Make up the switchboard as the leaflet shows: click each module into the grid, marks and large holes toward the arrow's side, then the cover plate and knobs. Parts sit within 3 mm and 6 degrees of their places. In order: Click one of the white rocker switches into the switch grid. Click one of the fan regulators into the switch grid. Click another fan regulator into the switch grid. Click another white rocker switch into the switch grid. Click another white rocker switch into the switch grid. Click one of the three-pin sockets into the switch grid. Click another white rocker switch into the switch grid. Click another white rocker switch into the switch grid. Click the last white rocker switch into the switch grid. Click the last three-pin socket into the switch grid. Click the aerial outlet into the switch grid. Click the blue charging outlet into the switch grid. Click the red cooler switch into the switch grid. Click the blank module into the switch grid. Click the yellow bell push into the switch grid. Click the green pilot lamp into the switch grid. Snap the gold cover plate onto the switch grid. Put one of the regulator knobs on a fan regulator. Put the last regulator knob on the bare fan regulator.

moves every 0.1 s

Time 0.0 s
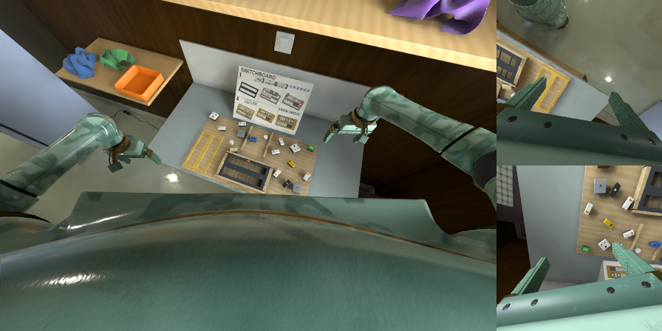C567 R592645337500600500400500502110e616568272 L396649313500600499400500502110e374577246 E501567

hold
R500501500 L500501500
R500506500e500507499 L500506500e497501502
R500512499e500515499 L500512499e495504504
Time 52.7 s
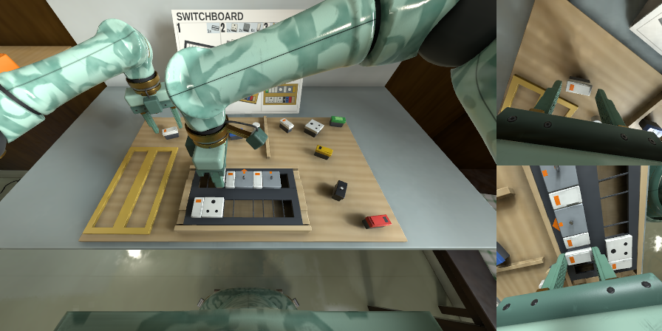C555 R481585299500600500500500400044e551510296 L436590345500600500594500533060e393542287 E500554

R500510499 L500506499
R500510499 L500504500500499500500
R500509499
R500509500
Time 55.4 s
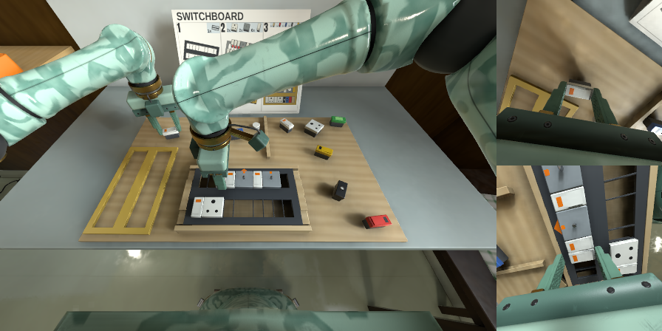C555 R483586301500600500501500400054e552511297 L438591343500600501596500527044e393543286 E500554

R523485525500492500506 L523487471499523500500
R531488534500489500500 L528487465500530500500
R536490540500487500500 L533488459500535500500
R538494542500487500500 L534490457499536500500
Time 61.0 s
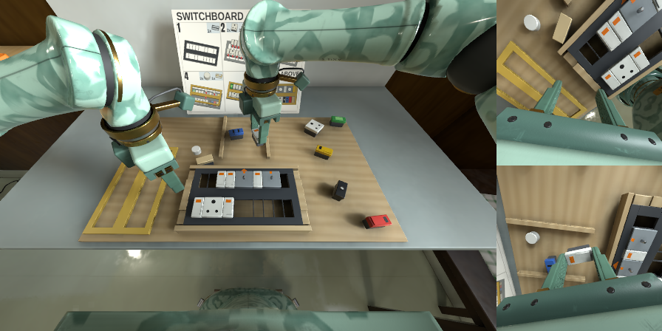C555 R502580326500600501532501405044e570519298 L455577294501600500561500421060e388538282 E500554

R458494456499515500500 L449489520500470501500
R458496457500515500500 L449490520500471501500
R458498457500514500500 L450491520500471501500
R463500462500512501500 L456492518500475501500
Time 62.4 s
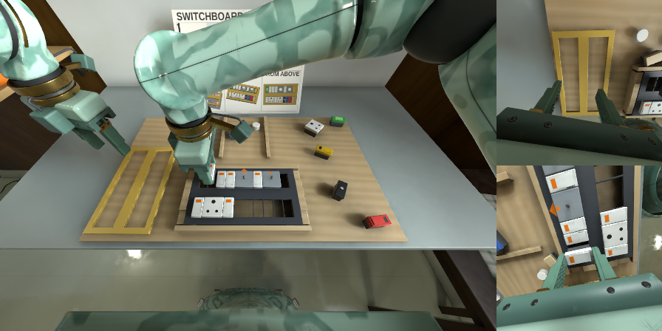C555 R475581299500600500500500400044e545508295 L423571307500600500597500475060e370534261 E500554

R500504500
R500507499
R500509499
R500510499
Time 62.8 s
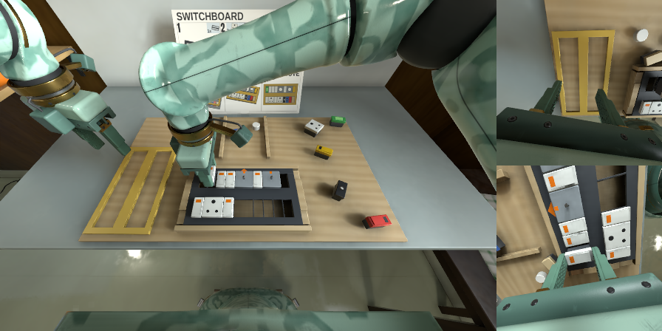C555 R475584299500600500500500400044e545510295 L423571307500600500597500475060e370534261 E500554

R500511499
R500511500500500501500
R500510500
R500509500
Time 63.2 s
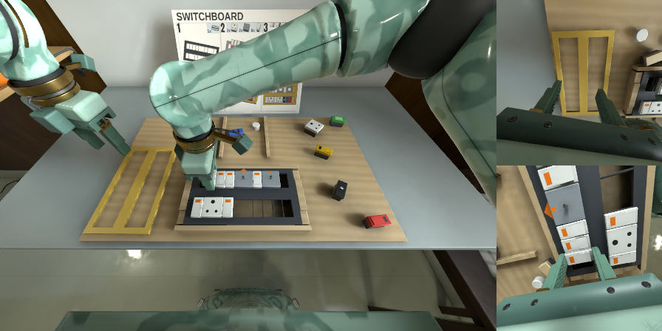C555 R475588299500600500500500400044e545513297 L423571307500600500597500475060e370534261 E500554

R500509499
R500509499
R500507499
hold
hold
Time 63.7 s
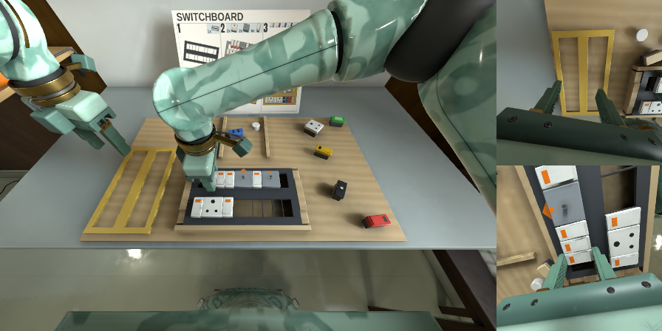C555 R475590299500600500500500400044e545514297 L423571307500600500597500475060e370534261 E500554

R500504499
R500500499
hold
R500500499500500500514
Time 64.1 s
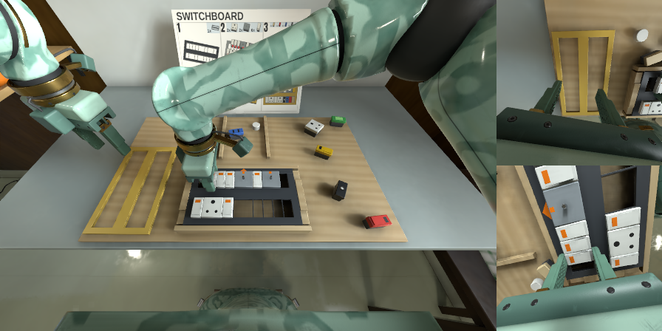C555 R475589299500600500500500400044e545514297 L423571307500600500597500475060e370534261 E500554

R500500499500500500510
hold
hold
R501498500
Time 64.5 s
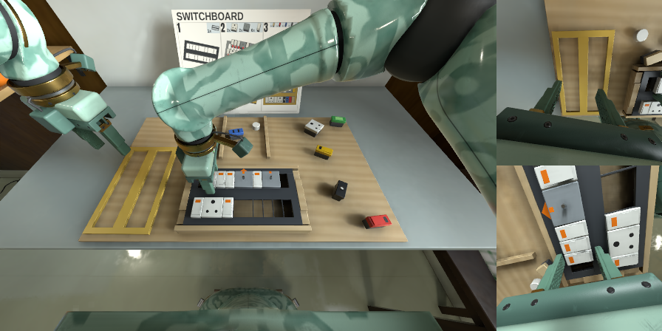C555 R475590299500600500500500400054e545514297 L423571307500600500597500475060e370534261 E500554

R504492503500499500500
R510486506500497500500
R521483514500494500500
R532483521500490500506
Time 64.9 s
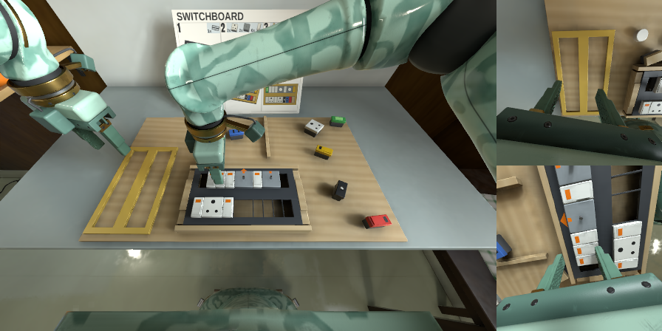C555 R482584304500600500507500400056e550512297 L423571307500600500597500475060e370534261 E500554

R542486527500486500500
R548489532500484500500
R550492533499484499500e541505498
R551494534500484499500e541508496
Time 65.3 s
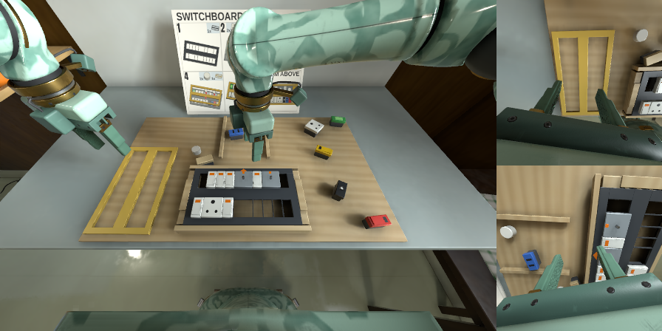C555 R503579318500600500531500405060e569514297 L423571307500600500597500475060e370534261 E500554

R550496533500484499500e538511495
R550499533500484499500
R550499534500484500500
R551500534500484500500
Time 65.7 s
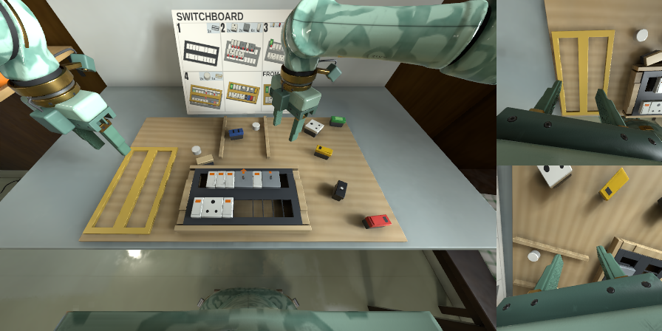C555 R525579333499600499553500415060e585520295 L423571307500600500597500475060e370534261 E500554

R551502534501484499500
R549504533501484499500
R544506530500486500500
R537508526500488500500
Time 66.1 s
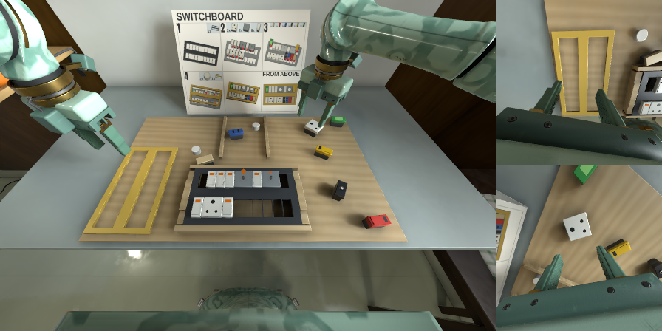C555 R546581347499600499571500429060e593527293 L423571307500600500597500475060e369534261 E500554

R526509518501491499500
R515508510501495499500
R506505504
R501501501501500500500
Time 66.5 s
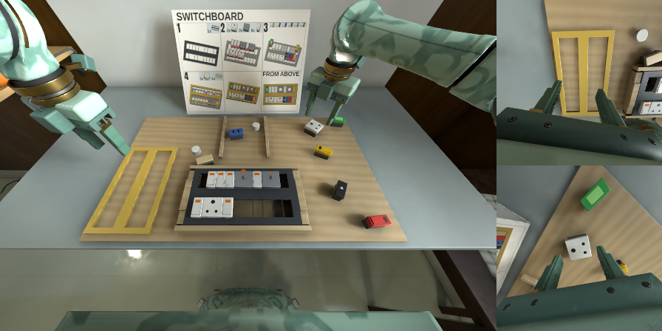C555 R552584351500600499576500434060e594531293 L423571307500600500597500475060e370534261 E500554

hold
hold
R500503500
R500507500500501500500
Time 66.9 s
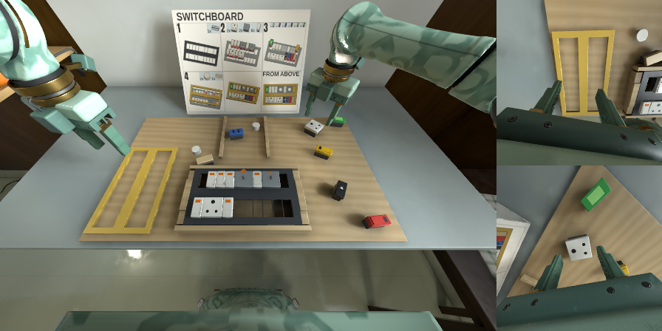C555 R552585351500600500575500434060e594531293 L423571307500600500597500475060e370534261 E500554

R500510499
R500512499500501500500
R500512499
R500510499
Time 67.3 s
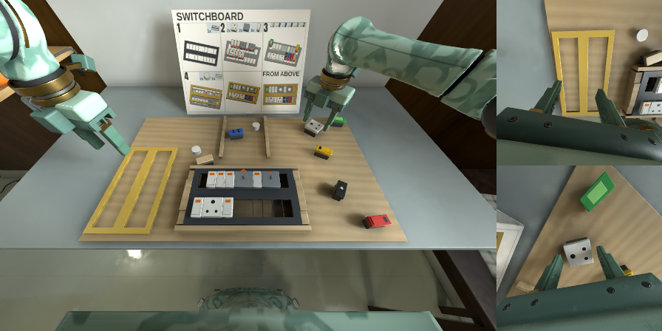C555 R552590351500600500575500433060e595534293 L423571307500600500597500475060e370534261 E500554

R500507500
R500504500501500500475
hold
R500500499
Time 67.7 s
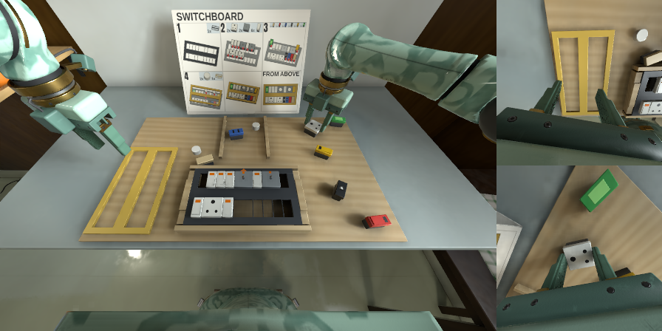C555 R552592351500600501575500433044e595535293 L423571307500600500597500475060e370534261 E500554

hold
R500499499500501500500
R497494495500502500500
R493487490500503500500
R484482480500506500500
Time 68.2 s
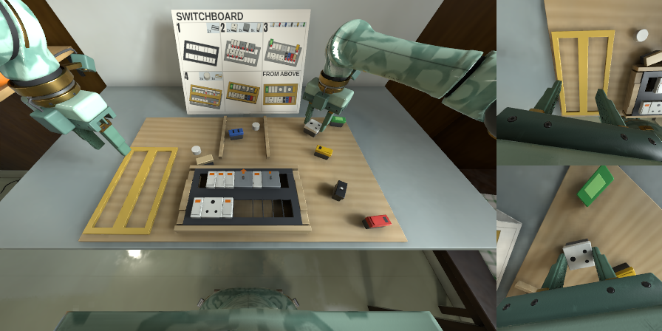C555 R550589349500600501573500431044e595533292 L423571307500600500597500475060e370534261 E500554

R476481470499510500500e502478497
R469482461499513500500e501477497
R465484456499515500500e498479498
R462487453499516500500e494478499
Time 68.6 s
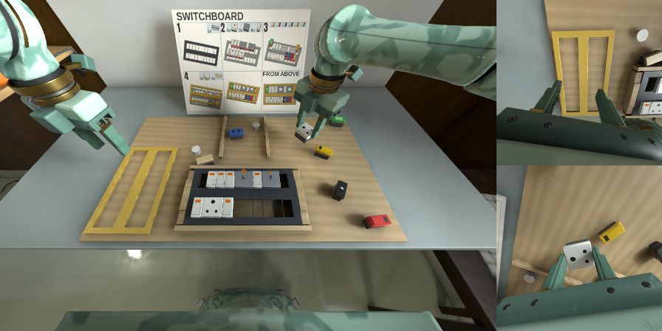C555 R538582333500600501559500419044e596524291 L423571307500600500597500475060e370534261 E500554

R462488453499516500500
R462490453499516500500
R462492452499516501500
R462493452500516501500
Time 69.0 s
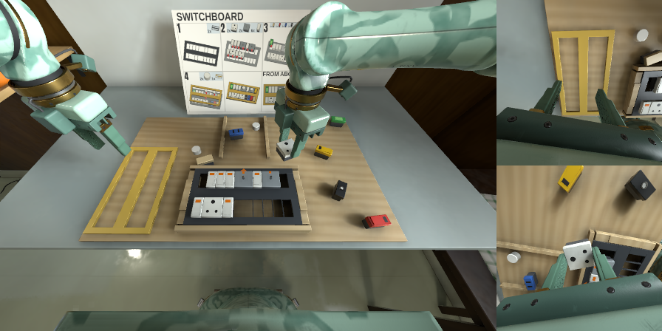C555 R521578313500600501537500407044e590515292 L423571307500600500597500475060e370534261 E500554

R461494452500516500500
R461497453499516500500
R462500453499516501500
R466503458500515501500
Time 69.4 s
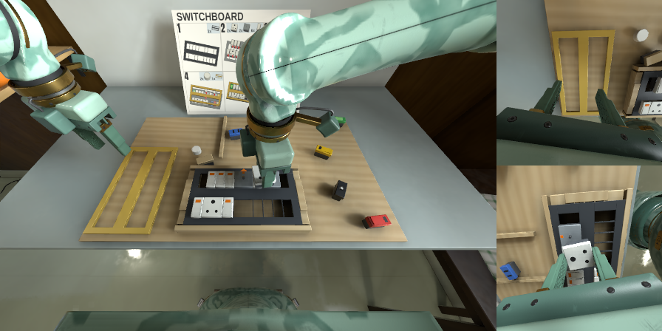C555 R504577292500600501514501401044e574505293 L423571307500600500597500475060e370534261 E500554

R471506464500512500500
R480509475499508501500
R489510486499504501500
R495507494
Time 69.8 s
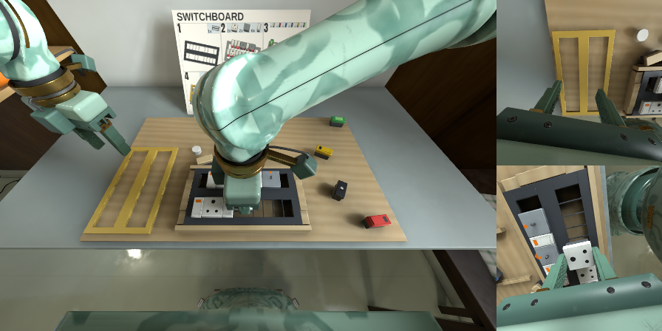C555 R496580281500600500501500400044e563502293 L423571307500600500597500475060e370534261 E500554

R498502498500501500500
hold
hold
R500501499
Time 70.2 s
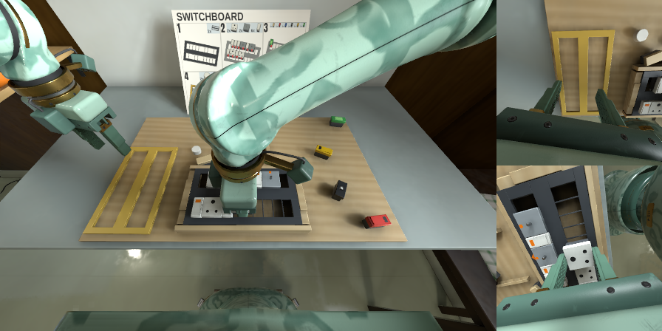C555 R495581281500600500500500400044e562502293 L423571307500600500597500475060e370534261 E500554

R500504499
R500507500
R500509500500499500500
R500510499
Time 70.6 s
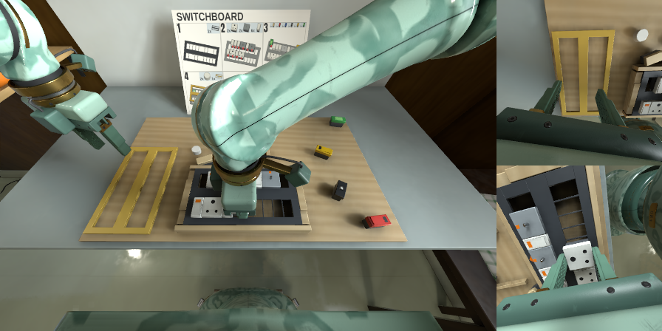C555 R495584281500600500500500400044e561504294 L423571307500600500597500475060e370534261 E500554

R500510499
R500509499
R500509499
R500508499
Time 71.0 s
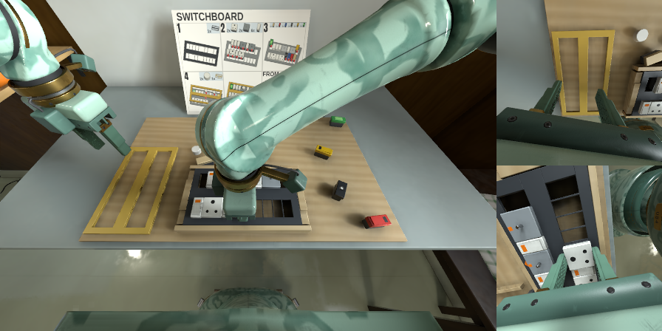C555 R495589281500600500501500400044e560507295 L423571307500600500597500475060e370534261 E500554

R500507500
R500505500
R500506500
R500506500500500500500
hold
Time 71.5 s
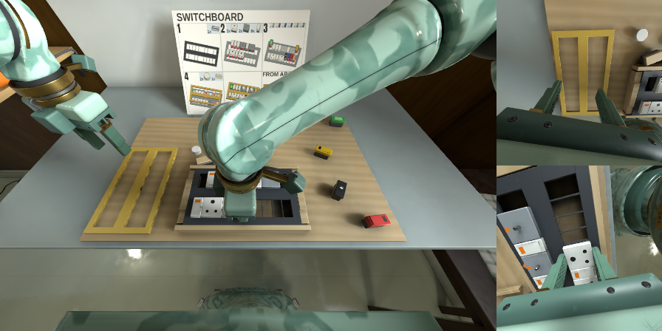C555 R495590281500600500501500400044e560508296 L423571307500600500597500475060e370534261 E500554

hold
R500503500
R500501499
R500500499
R500500499500500500515
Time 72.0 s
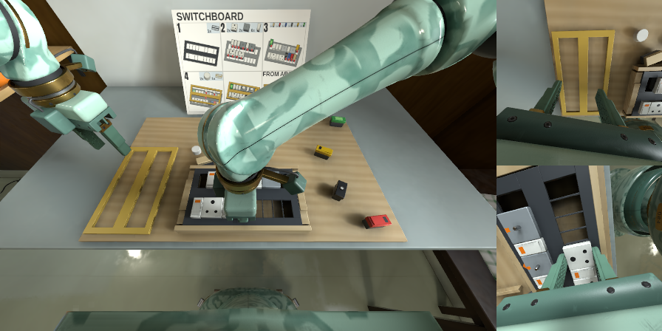C555 R495589281500600500501500400044e560507296 L423571307500600500597500475060e370534261 E500554

R500500500500500500510
R500500500
hold
R500498499
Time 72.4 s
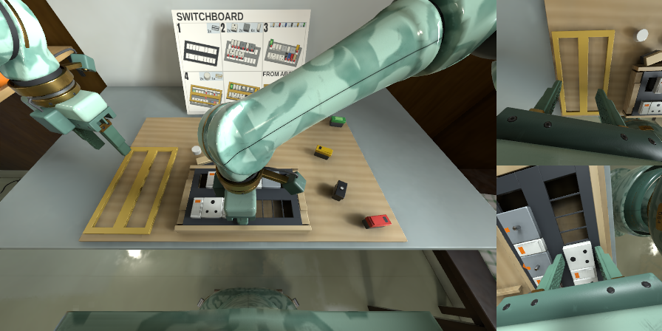C555 R495590281500600500501500400054e560508296 L423571307500600500597500475060e370534261 E500554

R500492499
R500484500
R500475500
R500470499
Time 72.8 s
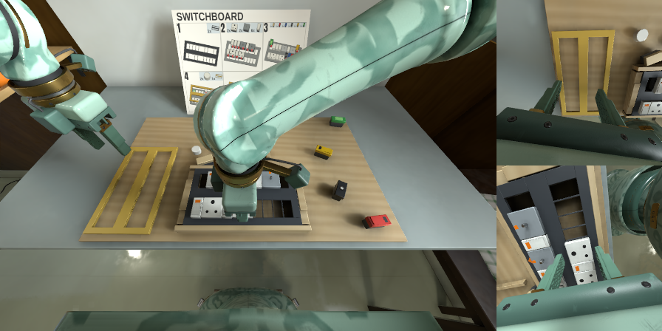C555 R495583281500600500500500400054e562503294 L423571307500600500597500475060e370534261 E500554

R500474499
R500481500
R500490500
hold
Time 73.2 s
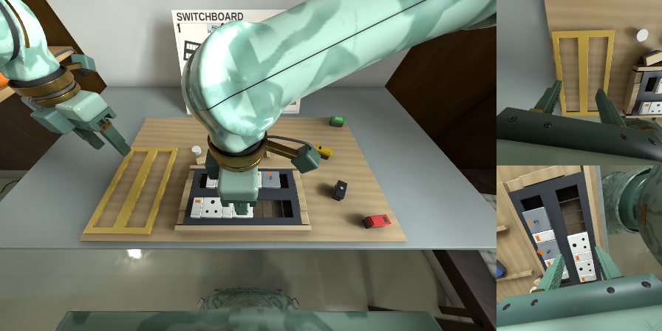C555 R495575281500600500501500400054e563498291 L423571307500600500597500475060e370534261 E500554

hold
hold
hold
B499500499
B490500499
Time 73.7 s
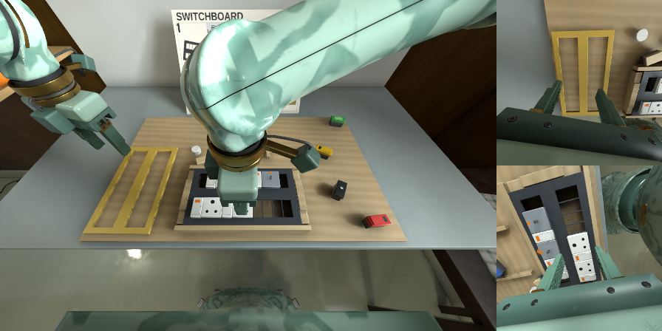C555 R495575281500600500501500400054e563498291 L423571307500600500597500475060e370534261 E500554

B477501500
B468501500
B469500500
B482500500
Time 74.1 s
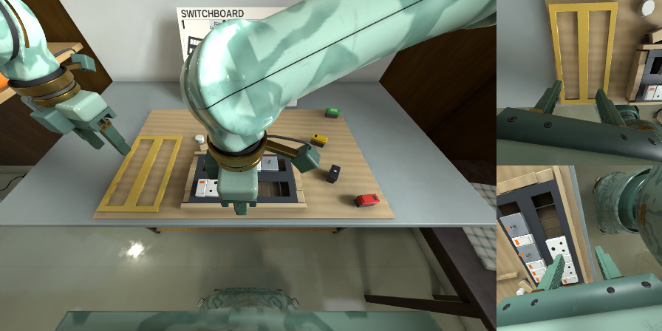C555 R495575281500600500501500400054e563499294 L423571308500600500597500475060e370534263 E500554

hold
hold
hold
hold
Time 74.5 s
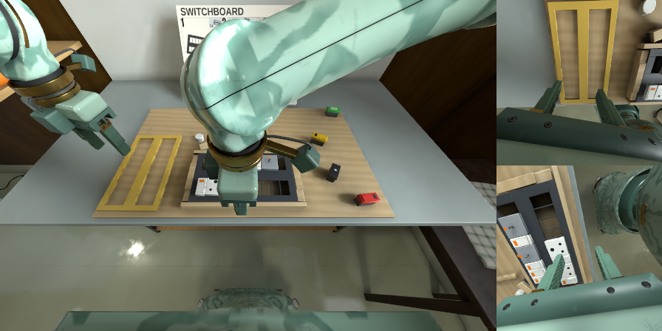C555 R495575281500600500501500400054e563498292 L423571307500600500597500475060e370534261 E500554

hold
hold
R508500503500502500506 L507501505500499500500
R517501506500505500500 L516501511500497500500
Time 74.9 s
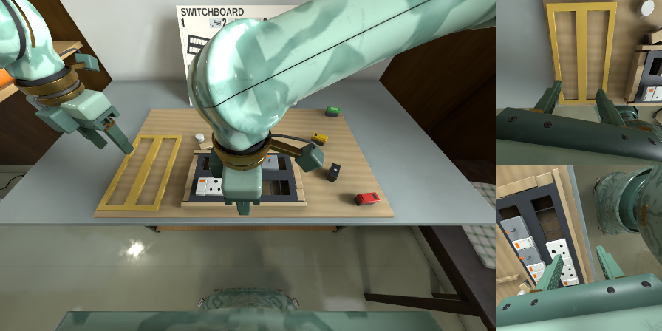C555 R497575282500600500498500400060e565498291 L425571309500600500597500476060e371534262 E500554

R528503512500509500500 L527503519500495500500
R538504516500512500500 L535505526500493500500
R546504519500515500500 L542506532500491500500
R551505521500517500500 L548507535501490500500
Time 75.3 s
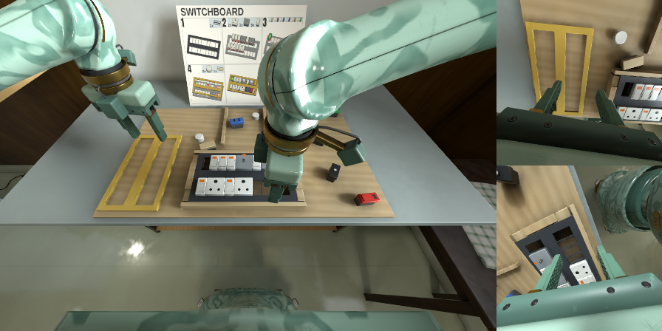C555 R515577290499600500479500402060e581500289 L441574321500600499599500487060e381533277 E500554

R554506523500517499500 L550508536501491500500
R554506523500517499500 L549508536501491500500
R554507523500517499500 L549508537501490500500
R552507522501517499500 L549508537501490500500
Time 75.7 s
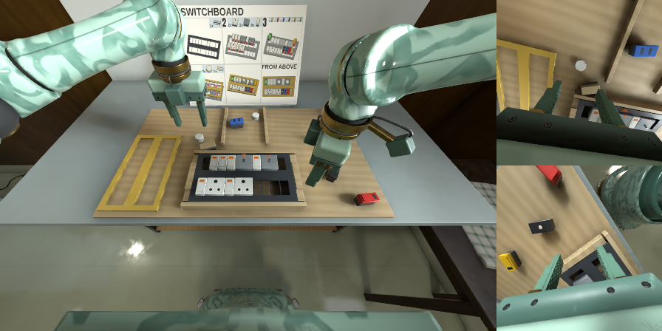C555 R538580300500600499454499411060e603505280 L462578338499600499600501502060e403534293 E500554

R546507520501515499500 L549509536502490499500
R540507517500512499500 L548510536502490499500
R529507512500509500500 L543510533501492500500
R518507507501506500500 L538509528501493500500
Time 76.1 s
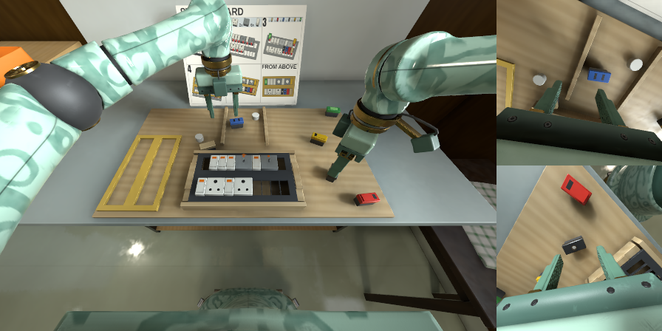C555 R553583306499600499440499420060e614511272 L481582352499600498599501515060e429536300 E500554

R508504503501503499500 L526508519502495500500
L516507512502497500500
R499499500 L507504507502498499500
hold
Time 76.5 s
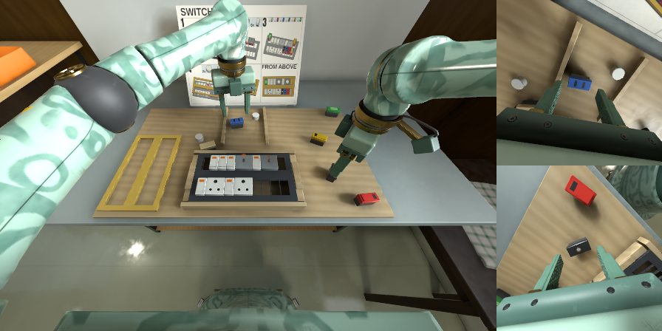C555 R554584307500600500439500421060e615512272 L488585357500600500598500520060e443537301 E500554

hold
hold
R500501499500496500500
R500504500500492500500
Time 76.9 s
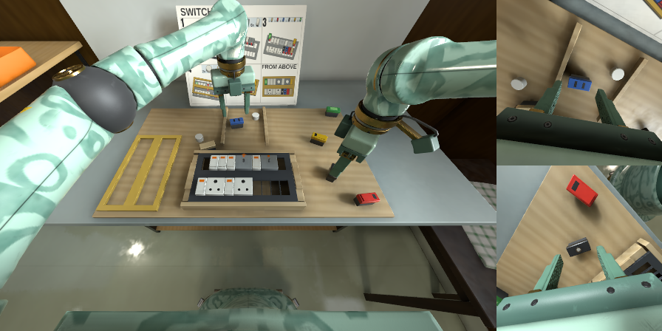C555 R554585307500600500442500418060e615512272 L488585357500600500598500520060e443537301 E500554

R501507500500491500500
R501509500500491500500
R500510500500493500500
R500511500500496500500
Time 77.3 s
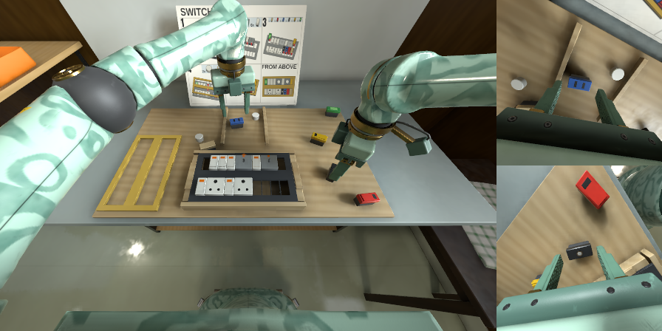C555 R555589308500600500452500412060e615515273 L488585357500600500598500520060e442537301 E500554

R500509499
R500507499
R500504499
R500502500500500500475
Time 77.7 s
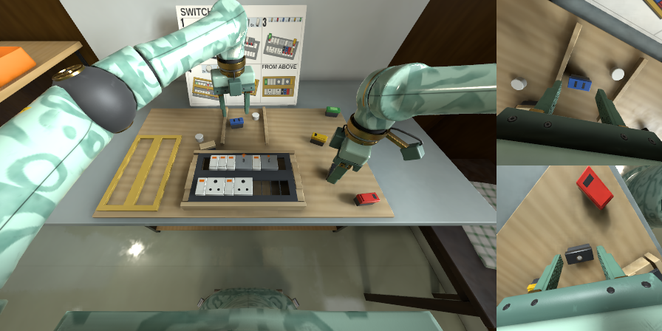C555 R555592307500600500452500412060e615517274 L488585357500600500598500520060e442537301 E500554

hold
hold
hold
R499498499
R495492498500499500500
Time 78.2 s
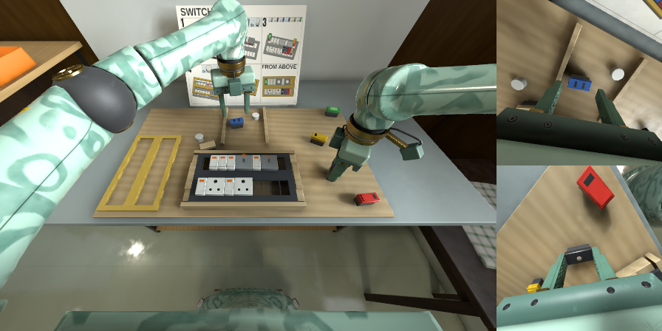C555 R555592308500600500452500412044e615517274 L488585357500600500598500520060e442537301 E500554

R489485496500497500500
R476482493500493500500 L500499499
R462481490500489500500
R450483488500486500500
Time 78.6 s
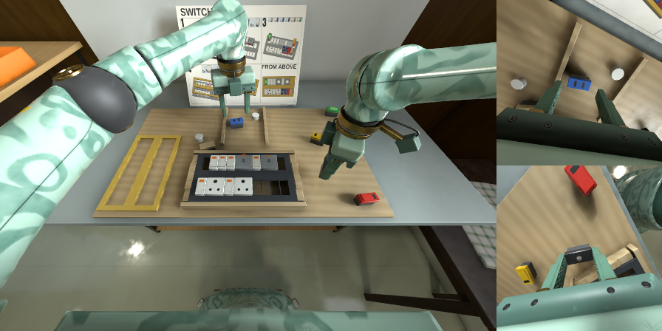C555 R544585305500600500462500408044e609512278 L488585357500600500598500520060e442537301 E500554

R444487486500485500500
R442490485500484501500e453485524
R441493485500484501500
R445496486500485501500
